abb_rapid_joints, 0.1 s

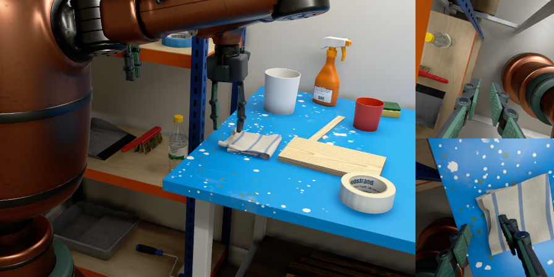R joints 78 102 -85 142 86 -73 57, 409 -403 49, 0 -8 -100, 2 -100 8, 52. L joints 123 32 -95 118 108 -62 16, 439 -97 135, 6 -4 -100, -100 -3 -5, 20. Torso joints 354. Camera -709 -777 522, 85 33 -41, 38 -92 5
T_ROB_R: MoveAbsJ [77.8,101.6,-85.0,141.5,86.0,-73.2,56.7], vmax, fine, tool0;
T_ROB_R: g_MoveTo 51.9;
T_ROB_L: MoveAbsJ [123.0,32.3,-94.5,118.5,107.8,-61.8,16.2], vmax, fine, tool0;
T_ROB_L: g_MoveTo 20.3;
Set_torso [354.1];

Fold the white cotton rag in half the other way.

T_ROB_R: MoveAbsJ [75.8,100.5,-86.0,141.5,83.1,-71.6,58.0], vmax, fine, tool0;
